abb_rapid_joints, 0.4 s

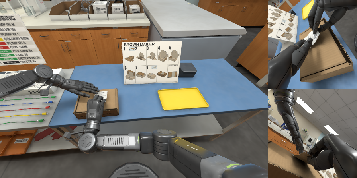R joints 39 -12 -88 77 120 90 -91, 452 180 916, 87 -3 -50, 50 -1 87, 0, tips 16 40 123, 22 49 125, 4 52 124, -12 51 121, -28 49 109. L joints 85 57 -99 79 125 -56 -69, 500 292 883, 0 0 -100, -24 97 0, 30, tips 55 -104 75, 27 -143 96, 4 -153 102, -18 -145 98, -40 -123 85. Torso joints 308. Base. Head -3 46. Camera 87 -1 1399, 67 -4 -74, -5 -100 0
T_ROB_R: MoveAbsJ [38.7,-12.4,-88.3,77.1,119.5,89.8,-90.7], vmax, fine, tool0;
T_ROB_R: g_MoveTo 0.0;
T_ROB_R: Set_thumb [16.1,39.8,123.4];
T_ROB_R: Set_index [21.6,49.2,125.3];
T_ROB_R: Set_middle [4.3,51.5,124.4];
T_ROB_R: Set_ring [-11.8,50.7,120.7];
T_ROB_R: Set_little [-27.5,49.4,109.2];
T_ROB_L: MoveAbsJ [84.7,57.0,-99.3,78.8,125.0,-56.3,-69.3], vmax, fine, tool0;
T_ROB_L: g_MoveTo 29.6;
T_ROB_L: Set_thumb [55.3,-103.7,74.5];
T_ROB_L: Set_index [26.6,-143.2,96.4];
T_ROB_L: Set_middle [4.4,-153.5,102.1];
T_ROB_L: Set_ring [-17.6,-144.8,97.7];
T_ROB_L: Set_little [-39.8,-123.1,84.9];
Set_torso [308.4];
Set_base [0.0,0.0,0.0];
Set_head [-2.8,45.9];

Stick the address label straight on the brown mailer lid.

T_ROB_R: MoveAbsJ [38.7,-12.4,-88.2,77.2,119.6,89.8,-90.8], vmax, fine, tool0;
T_ROB_R: Set_thumb [18.4,50.2,119.5];
T_ROB_R: Set_index [20.5,41.1,121.9];
T_ROB_R: Set_middle [4.3,47.5,122.4];
T_ROB_R: Set_ring [-11.8,50.7,120.6];
T_ROB_R: Set_little [-27.6,49.3,109.2];
T_ROB_L: MoveAbsJ [84.1,56.3,-99.3,78.6,124.9,-55.5,-69.2], vmax, fine, tool0;
T_ROB_L: g_MoveTo 30.0;
T_ROB_L: Set_thumb [55.4,-103.4,74.8];
T_ROB_L: Set_index [26.7,-143.3,96.4];
T_ROB_L: Set_middle [4.4,-153.0,102.3];
T_ROB_L: Set_ring [-17.4,-145.2,97.2];
T_ROB_L: Set_little [-40.0,-123.4,84.6];
Set_base [0.0,-0.1,0.0];
Set_head [-3.0,45.8];
